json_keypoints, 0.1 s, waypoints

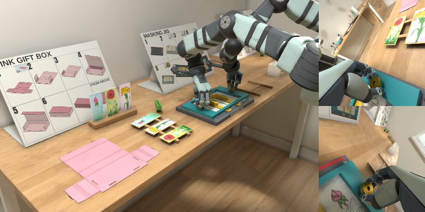R 474 -119 48, 0 0 -100, 8 -100 0, 22, tips 14 22 104, 20 57 105, 5 55 105, -8 36 47. L 477 119 48, 0 -1 -100, 91 -42 0, 22, tips 13 -22 104, 21 -56 105, 5 -57 105, -8 -36 47. Base. Camera -112 981 531, 62 -66 -43, -73 -68 0
{"right": {"points": [474.3, -119.3, 168.2, 472.4, -98.6, 48.2, 475.8, -140.2, 48.3], "thumb": [13.6, 21.6, 103.8], "index": [20.1, 56.9, 104.8], "middle": [4.7, 55.0, 105.0], "ring": [-8.2, 35.6, 47.3]}, "left": {"points": [477.1, 119.6, 168.3, 495.9, 110.0, 48.3, 458.0, 127.6, 48.2], "thumb": [13.0, -22.2, 104.2], "index": [20.5, -55.6, 105.2], "middle": [4.5, -57.4, 104.9], "ring": [-8.3, -35.8, 47.1]}, "base": [0.0, 0.0, 0.000]}

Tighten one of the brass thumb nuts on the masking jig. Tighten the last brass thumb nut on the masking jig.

{"right": {"points": [474.6, -117.6, 168.5, 473.0, -104.5, 48.5, 475.5, -131.2, 48.5], "thumb": [15.4, 39.8, 99.0], "index": [18.7, 47.0, 102.0], "middle": [4.6, 45.5, 101.3], "ring": [-8.2, 34.8, 48.1]}, "left": {"points": [476.4, 117.3, 168.3, 488.8, 111.9, 48.3, 464.2, 123.1, 48.3], "thumb": [12.5, -41.5, 98.2], "index": [18.7, -45.7, 103.0], "middle": [4.7, -49.4, 102.5], "ring": [-8.3, -34.9, 47.9]}, "base": [0.2, -0.4, 0.000]}
